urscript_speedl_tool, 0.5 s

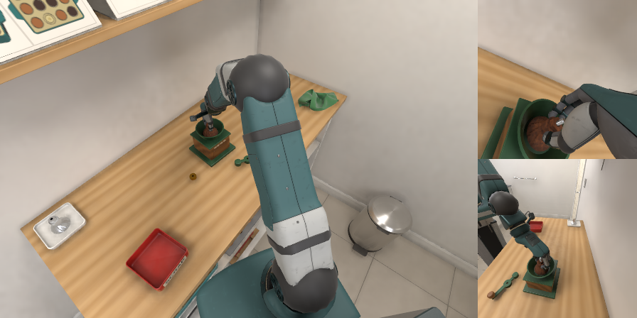R -119 654 695, 0 100 0, -35 0 94, 22, tips 15 26 124, 24 63 125, 6 63 125. Camera 803, 0 78 62, 100 0 0

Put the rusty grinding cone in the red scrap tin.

speedl(in_tool([0.000, 0.000, -0.115, 0.00, 0.00, 0.00]), a=5)
rq_move(237)
set_thumb([0.001, 0.012, -0.005])
set_index([-0.001, -0.005, -0.003])
set_middle([0.001, -0.007, -0.002])
